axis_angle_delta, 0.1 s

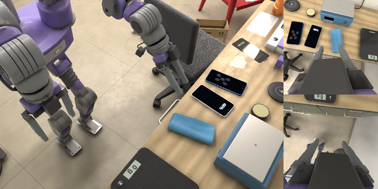R 498 -243 1011, 0 0 -100, 0 -100 0, 80. L 658 111 939, 60 1 -80, 24 -96 16, 50. Camera 880 -358 1570, -38 46 -80, 79 62 -2

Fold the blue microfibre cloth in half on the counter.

done
